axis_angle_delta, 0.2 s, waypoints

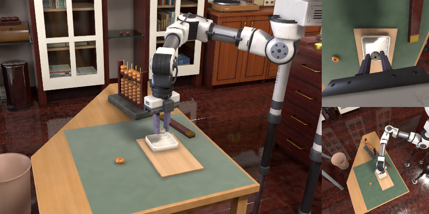R 706 105 72, -2 0 -100, -93 -37 2, 27. Base. Camera 977 1166 631, -22 -89 -40, -97 23 3

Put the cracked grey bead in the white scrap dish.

position: -0.1 -0.1 -0.7; gripper: 0.0
base: 0.0 0.0 0.0
